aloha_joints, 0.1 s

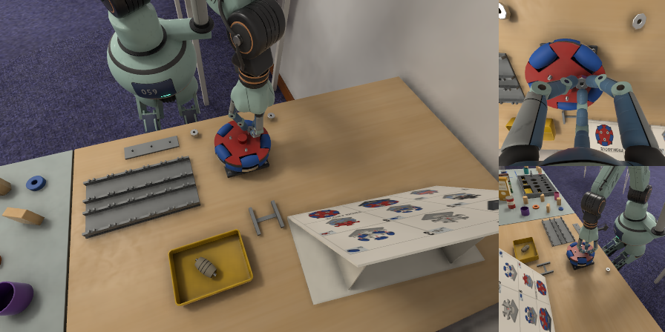R joints -36 25 94 -7 53 -31, 406 300 98, 0 0 -100, 33 94 0, 15, tips 0 -16 147, 14 8 147, -13 8 147. Torso joints 212. Base. Camera 791 215 572, -49 11 -86, 17 98 3
[-0.623, 0.436, 1.637, -0.126, 0.929, -0.543, 0.10, 0.000, -0.016, 0.147, 0.014, 0.008, 0.147, -0.013, 0.008, 0.147, 0.212, 0.000, 0.000, 0.000]

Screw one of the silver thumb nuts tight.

[-0.623, 0.442, 1.639, -0.129, 0.928, -0.009, 0.10, 0.000, -0.016, 0.146, 0.012, 0.009, 0.146, -0.014, 0.006, 0.148, 0.211, 0.000, 0.000, 0.000]
